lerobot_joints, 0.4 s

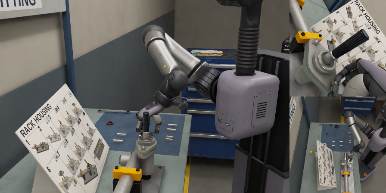R joints 139 38 60 138 -98 -76 112, 387 -56 137, 0 0 -100, 97 -26 0, 0, tips 14 29 89, 16 45 91, 6 37 59, -9 34 52. Torso joints 735. Base. Camera 782 759 572, -41 -86 -31, -90 43 -1
{"j1.pos": 139.5, "j2.pos": 37.6, "j3.pos": 59.6, "j4.pos": 138.3, "j5.pos": -98.2, "j6.pos": -76.4, "j7.pos": 111.5, "grip.pos": 0, "thumb_x.pos": 14.2, "thumb_y.pos": 28.8, "thumb_z.pos": 89.1, "index_x.pos": 15.8, "index_y.pos": 45.0, "index_z.pos": 90.5, "middle_x.pos": 5.5, "middle_y.pos": 36.5, "middle_z.pos": 59.1, "ring_x.pos": -8.7, "ring_y.pos": 33.7, "ring_z.pos": 52.1, "t1.pos": 734.6, "forward.pos": 0.0, "left.pos": 0.0, "turn_left.pos": 0.0}

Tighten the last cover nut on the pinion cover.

{"j1.pos": 138.3, "j2.pos": 23.5, "j3.pos": 60.3, "j4.pos": 127.5, "j5.pos": -81.0, "j6.pos": -89.6, "j7.pos": 141.1, "grip.pos": 0, "thumb_x.pos": 15.5, "thumb_y.pos": 34.2, "thumb_z.pos": 88.1, "index_x.pos": 16.8, "index_y.pos": 39.1, "index_z.pos": 88.0, "middle_x.pos": 5.6, "middle_y.pos": 36.8, "middle_z.pos": 55.0, "ring_x.pos": -8.7, "ring_y.pos": 34.8, "ring_z.pos": 48.9, "t1.pos": 733.7, "forward.pos": -0.2, "left.pos": 0.1, "turn_left.pos": 0.0}
